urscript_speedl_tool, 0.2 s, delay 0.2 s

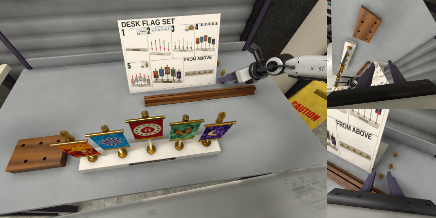R 298 520 546, -30 77 57, 88 0 47, 41. L -472 291 243, 45 74 50, -75 0 66, 51. Base. Head -10 55. Camera 554, 0 82 57, 100 0 0

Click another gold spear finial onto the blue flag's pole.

speedl(in_tool([-0.013, 0.004, 0.018, 0.00, 0.00, 0.00]), a=5) # right
rq_move(173) # right
speedl(in_tool([0.000, 0.000, 0.000, 0.00, 0.00, 0.00]), a=5) # left
rq_move(154) # left
set_base([0.000, 0.000, 0.00])
set_head([0.00, 0.00])
